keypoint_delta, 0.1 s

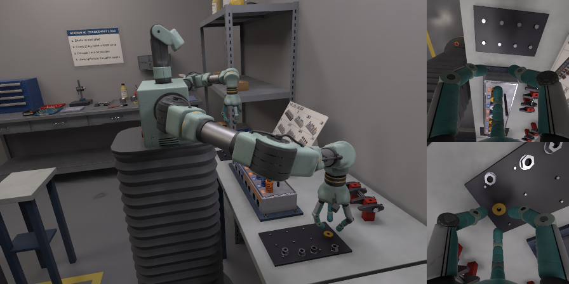R 344 564 731, 0 100 0, -64 0 77, 40, tips 0 -28 146, 24 14 146, -24 14 146. L 86 400 1452, 0 100 0, 70 0 71, 41, tips 0 28 146, 25 -14 146, -25 -14 147. Base. Camera 625, -2 34 94, 100 6 0

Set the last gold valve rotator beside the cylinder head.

R500509500496501504502501497t500500500i499500500m500500500 L500500500504500503497500497t500499500i500500500m500500500 B500500500
